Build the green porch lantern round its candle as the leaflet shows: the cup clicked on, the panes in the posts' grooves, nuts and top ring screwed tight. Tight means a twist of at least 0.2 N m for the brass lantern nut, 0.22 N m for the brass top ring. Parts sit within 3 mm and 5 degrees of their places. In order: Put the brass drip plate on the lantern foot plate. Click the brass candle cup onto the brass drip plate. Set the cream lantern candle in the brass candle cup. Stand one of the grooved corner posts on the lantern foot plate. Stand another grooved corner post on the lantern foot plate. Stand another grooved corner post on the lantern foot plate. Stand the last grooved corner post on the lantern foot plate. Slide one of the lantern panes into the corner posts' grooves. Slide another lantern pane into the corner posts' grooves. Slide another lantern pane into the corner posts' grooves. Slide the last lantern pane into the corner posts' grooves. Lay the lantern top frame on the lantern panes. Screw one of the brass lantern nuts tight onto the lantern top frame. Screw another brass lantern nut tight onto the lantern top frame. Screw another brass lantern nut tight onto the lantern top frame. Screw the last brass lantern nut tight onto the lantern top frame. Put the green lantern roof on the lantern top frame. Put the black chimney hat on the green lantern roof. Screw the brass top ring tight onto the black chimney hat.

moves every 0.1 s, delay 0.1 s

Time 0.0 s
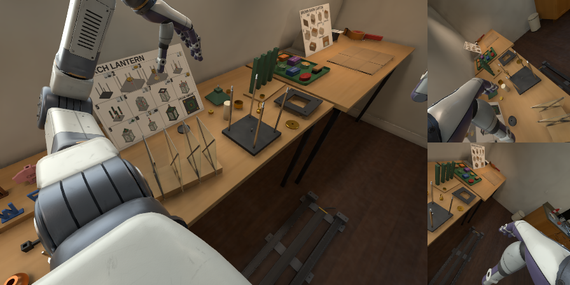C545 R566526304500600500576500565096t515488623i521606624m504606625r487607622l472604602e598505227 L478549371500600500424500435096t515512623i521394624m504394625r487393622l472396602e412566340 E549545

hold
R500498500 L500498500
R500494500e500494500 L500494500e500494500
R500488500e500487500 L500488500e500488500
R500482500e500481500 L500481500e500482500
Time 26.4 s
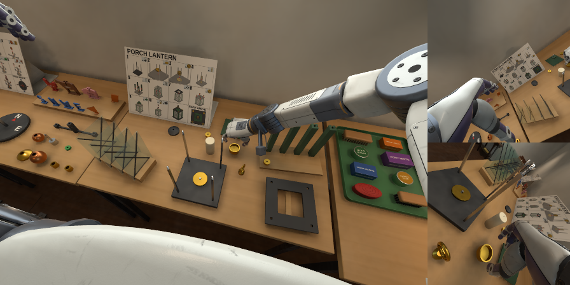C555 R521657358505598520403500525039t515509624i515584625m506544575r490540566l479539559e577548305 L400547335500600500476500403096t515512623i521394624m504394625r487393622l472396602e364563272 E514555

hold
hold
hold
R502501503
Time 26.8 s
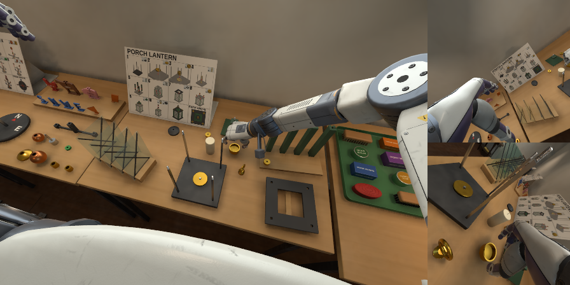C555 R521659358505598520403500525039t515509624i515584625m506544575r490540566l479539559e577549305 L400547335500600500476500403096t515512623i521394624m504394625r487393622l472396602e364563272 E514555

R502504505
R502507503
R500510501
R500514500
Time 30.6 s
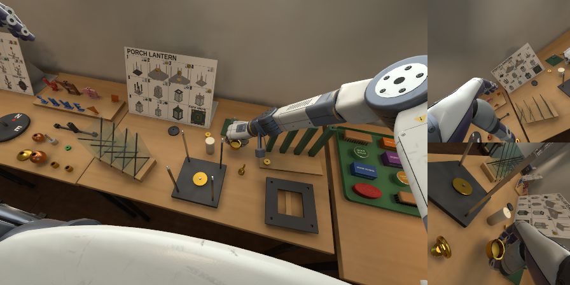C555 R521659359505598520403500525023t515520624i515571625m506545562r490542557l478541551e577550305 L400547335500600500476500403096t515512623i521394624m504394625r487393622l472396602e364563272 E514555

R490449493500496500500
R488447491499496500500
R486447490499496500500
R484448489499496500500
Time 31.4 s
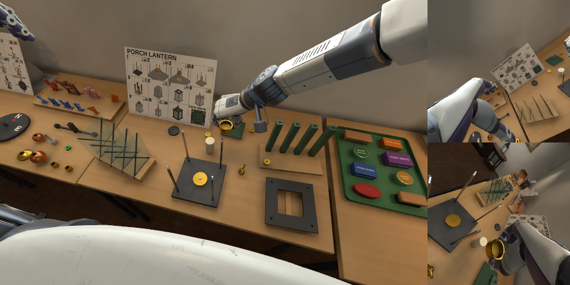C555 R507619350502598521401500513023t515520624i515571625m506545562r490542556l478542551e570515298 L400547335500600500476500403096t515512623i521394624m504394625r487393622l472396602e364563272 E514555

R462474473499496500500
R462481469500496501500
R468492466500496501500
R476504465499496500500
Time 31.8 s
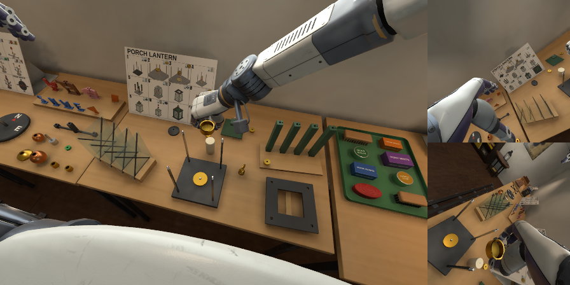C555 R492609339501598520400499508023t515520624i515571625m506545562r490542556l478542551e560504294 L400547335500600500476500403096t515512623i521394624m504394625r487393622l472396602e364563272 E514555

R485520469499496500500
R492534474499496501500
R497545482500496501500
R499550488500496500500
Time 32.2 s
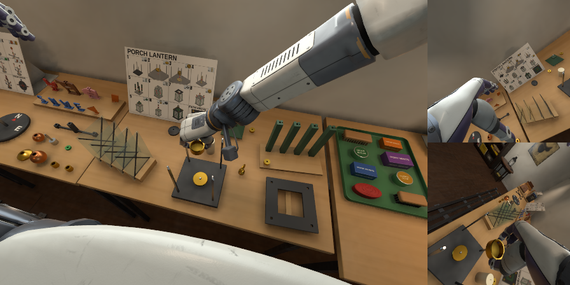C555 R486621326499598519400499502023t515520624i515571625m506545562r490542556l478542551e561513299 L400547335500600500476500403096t515512623i521394624m504394625r487393622l472396602e364563272 E514555

R500554493500497500500
R500554496500498500500e510555517
R500553499e511557513
R500549499e508556509
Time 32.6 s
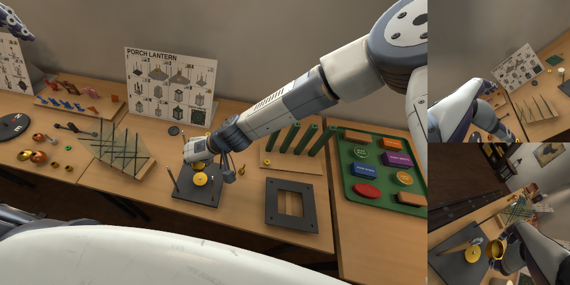C555 R486641324499598519400499499023t515520624i515571625m506545562r490542556l478542551e563529305 L400547335500600500476500403096t515512623i521394624m504394625r487393622l472396602e364563272 E514555

R500541499e506547505
R500529500e505535502
R500516500
hold
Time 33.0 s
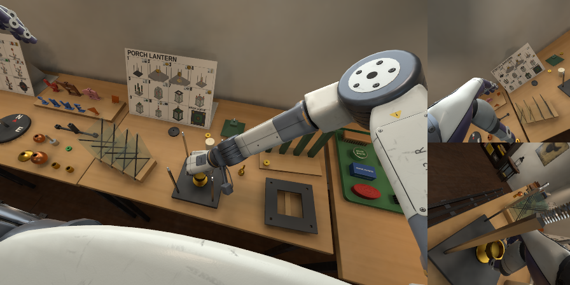C555 R486658324499598519400499498023t515520624i515571625m506545562r490542556l478542551e565550307 L400548335500600500476500403096t515512623i521394624m504394625r487393622l472396602e364565271 E514555

hold
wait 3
R500500499
R500502499
R500504499
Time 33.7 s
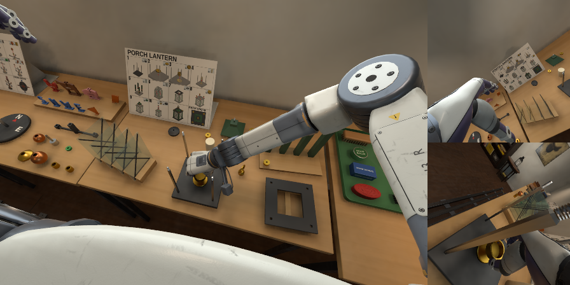C555 R486658324499598519400499498023t515520624i515571625m506545562r490542556l478542551e566551307 L400548335500600500476500403096t515512623i521394624m504394625r487393622l472396602e364565272 E514555

R500505500e501508500
R500504500e503507499
R500503500e502505500
R500502500e501503500
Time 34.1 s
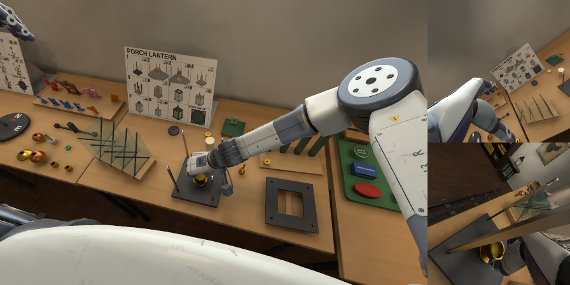C555 R486660323499598519400499498023t515520624i515571625m506545562r490542556l478542551e567553307 L400547335500600500476500403096t515512623i521394624m504394625r487393622l472396602e364564272 E514555

R500505498e502507499
R500502500e503504499
Re500504500
hold
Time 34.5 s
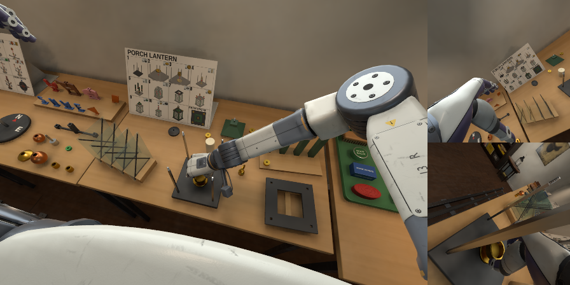C555 R486662324499598519400499498023t515520624i515571625m506545562r490542556l478542551e567556307 L400548335500600500476500403096t515512623i521394624m504394625r487393622l472396602e364565272 E514555

R500499500
hold
hold
L500499499
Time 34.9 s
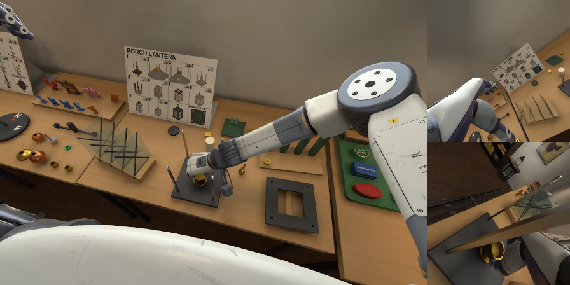C555 R486660324499598519400499498023t515520624i515571625m506545562r490542556l478542551e567554307 L400546335500600500476500403096t515512623i521394624m504394625r487393622l472396602e364563272 E514555

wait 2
Rt502511498i501490498
R501500499t500502500i500498500
Rt500498500i500502500
Rt500496500i500503500
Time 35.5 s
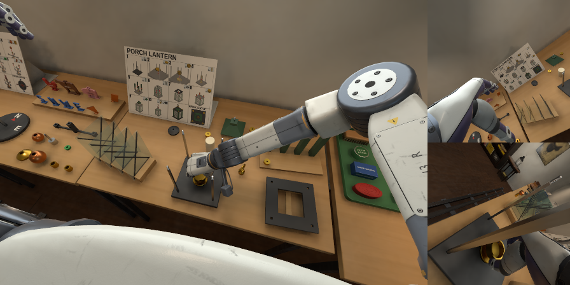C555 R486660324499598519400499498025t515519625i515573626m506545562r490542556l478542551e567554307 L400546335500600500476500403096t515512623i521394624m504394625r487393622l472396602e364563272 E514555

R500500500t500492500i500507500m500500502r500499502l500499501
Rt500491500i500511500m500499506r500497503
Rt500494500i500508500m500499508r500499506l501498505
Rm500499507r500499504l501499503
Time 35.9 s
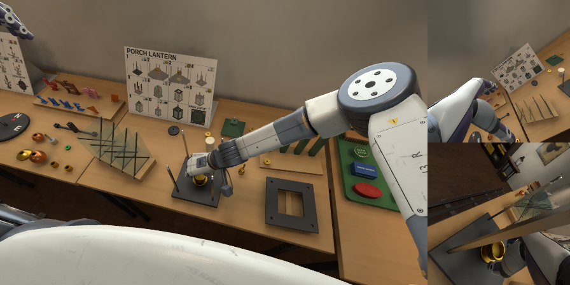C555 R486660323499598519400499498036t515511625i515582626m506544566r490540558l478541552e567554307 L400546335500600500476500403096t515512623i521394624m504394625r487393622l472396602e364563272 E514555

Rm500500506l501499506
Rr500501504
R500497500l501499504
R500491500m500500501r500501503l500500502
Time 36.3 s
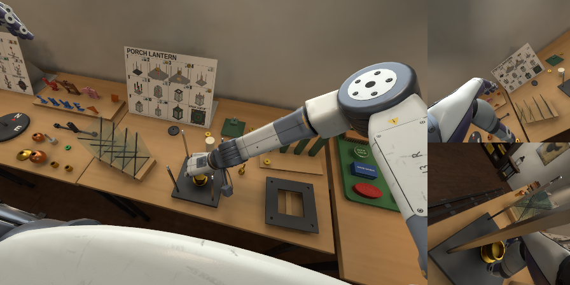C555 R486660324499598519400499498039t515510625i515584625m506544574r490541564l479539558e567554307 L400546335500600500476500403096t515512623i521394624m504394625r487393622l472396602e364563272 E514555

R500482500r500500502l500500501e503485500
R500470500e504474499
R500463498500502500500t500501500i500498500r500499501e514479497
R499464493499509500500t501509499i501491499m500500499r500500499l501500499e530500494
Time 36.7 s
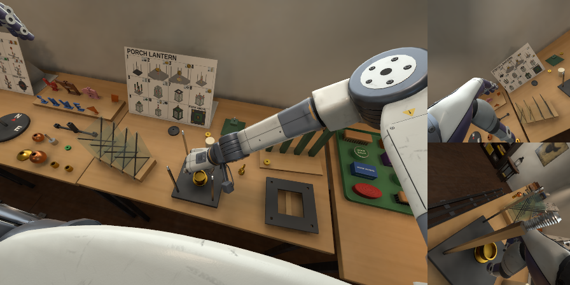C555 R486651324499598520400499499039t515510625i515584625m506543574r490541566l478539559e568548307 L400546335500600500476500403096t515512623i521394624m504394625r487393622l472396602e364563272 E514555

R500467490499516500500t500502500i500498500m499500500r500499500l501500500e537518492
R501469491500520500500m500500501
R501469492500520500500m500500501r500500501l500500501
R501468494500520500500t500499500
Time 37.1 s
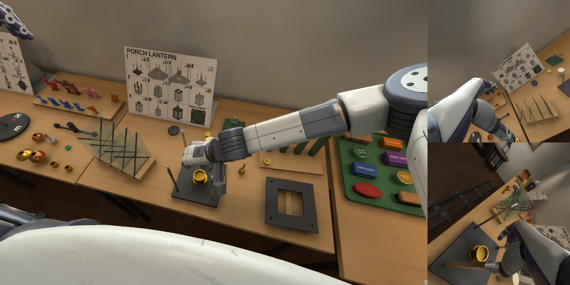C555 R486635320504598518403499525035t515512625i515581625m506543574r490540566l479539559e582552303 L400546335500600500476500403096t515512623i521394624m504394625r487393622l472396602e364563272 E514555

R502471499500519500500
R505476509500519500500
R508483519500519500500
R509493527499519500500
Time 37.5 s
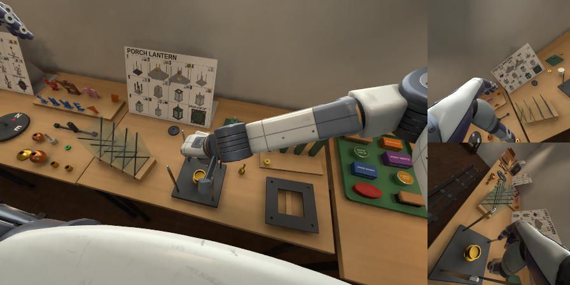C555 R488625323508598517414499550035t515512624i515581625m506543574r490540566l479539560e585552302 L400546335500600500476500403096t515512623i521394624m504394625r487393622l472396602e364563272 E514555

R508500531499519500500
R507504531500519500500
R506506531500519499500
R506508531500519499500 L500500500
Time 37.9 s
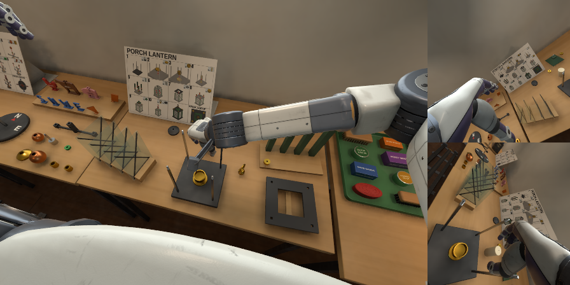C555 R492626335513598513431500572035t515512624i515581625m506543574r490540566l479539560e583554303 L400546335500600500476500403096t515512623i521394624m504394625r487393622l472396602e364563272 E514555

R505509531500519500500
R504510531500520500500
R503512530501520500500
R503515529501519500500
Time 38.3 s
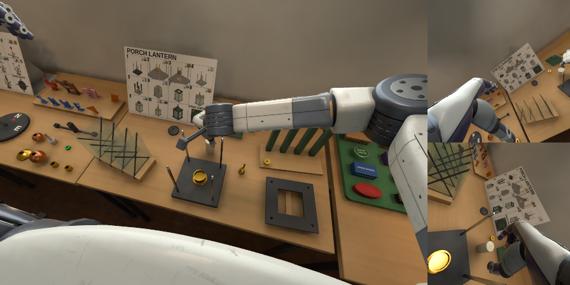C555 R494629346515598508451500587035t515512624i515581625m506543574r490540566l479539560e578557304 L400546335500600500476500403096t515512623i521394624m504394625r487393622l472396602e364563272 E514555

R503518526500519500500
R502522523500519500500
R501525518501519500500e480530498
R501528511501516500500e483541494
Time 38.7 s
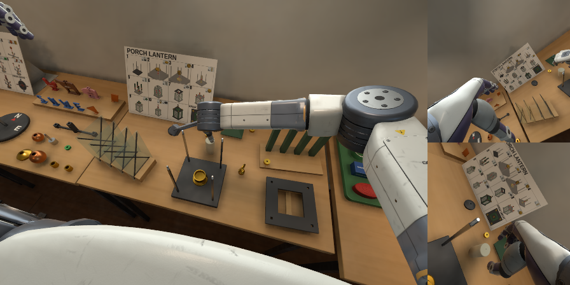C555 R495638357517598504476500597035t515512624i515581625m506543574r490540566l479539560e570563305 L400546335500600500476500403096t515512623i521394624m504394625r487393622l472396602e364563272 E514555

R501526505500512500500e487539492
R501515502500506500500e493521495
R500504500501502500500e498507498
hold
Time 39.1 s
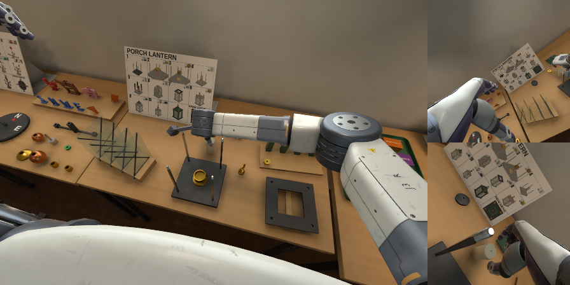C555 R495646359517599501491500600035t515512624i515581625m506543574r490540566l479539560e565577303 L400546335500600500476500403096t515512623i521394624m504394625r487393622l472396602e364563272 E514555

hold
R502511501e500512496
R503522501e500524491
R503527500e498528489
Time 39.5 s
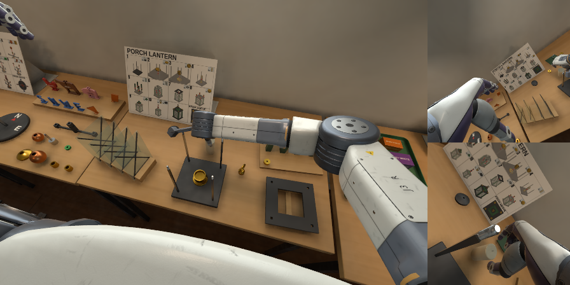C555 R495649359517598502491500600035t515512624i515581625m506543574r490540566l479539560e565579302 L400546335500600500476500403096t515512623i521394624m504394625r487393622l472396602e364563272 E514555

R502522500e497525489
R500515500e497516493
R500509500
R500504500
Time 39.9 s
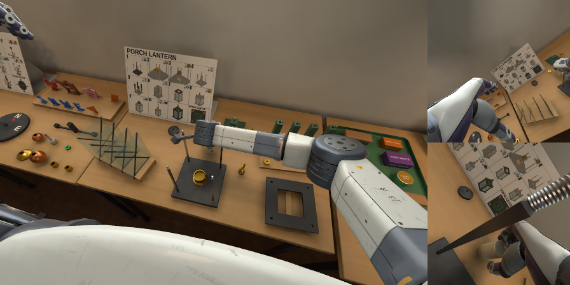C555 R496657359517598502491500600035t515512624i515581625m506543574r490540566l479539560e563589298 L400546335500600500476500403096t515512623i521394624m504394625r487393622l472396602e364563272 E514555

hold
hold
Rt500505500i500495500
hold
Rt500505500i500495500
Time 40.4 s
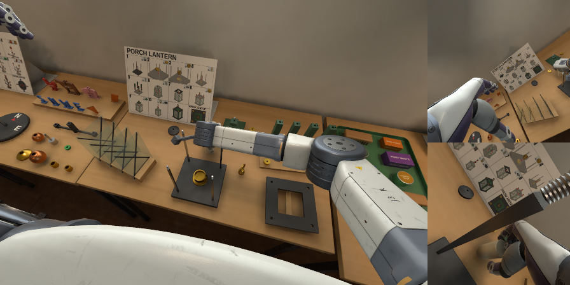C555 R496657359517599502491500600032t515514624i515579626m506543574r490540566l479539560e563589298 L400546335500600500476500403096t515512623i521394624m504394625r487393622l472396602e364563272 E514555

Rt500504500i500495500
Rt500504500i500495500
Rt500504500i500495500
Rt500504500i500495500
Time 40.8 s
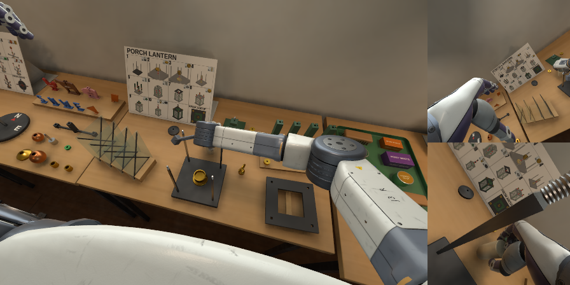C555 R496657359517599502491500600024t515519624i515574626m506543574r490540566l479539560e564589298 L400546335500600500476500403096t515512623i521394624m504394625r487393622l472396602e364563272 E514555

Rt500504500i500495500
Rt500499500i500497500
Rt500504499i500496499m500500499r500500499l500500499
Rt501509498i501492498m500500497r500500497l500500498
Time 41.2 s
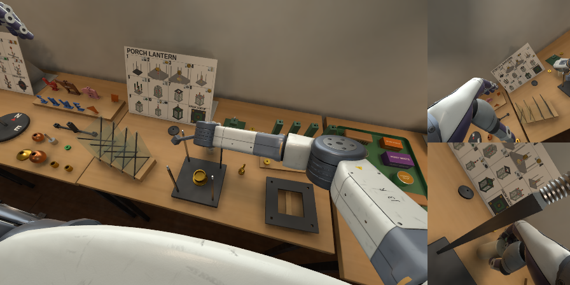C555 R496657359517599502491500600021t515520625i515570626m506543574r490540566l479539560e564589298 L400546335500600500476500403096t515512623i521394624m504394625r487393622l472396602e364563272 E514555

Rt501514497i501489497l501500497
Rm500500497r500500497
Ri501489498m500500497r500500497l501501497
R499499500m500500497r500500497
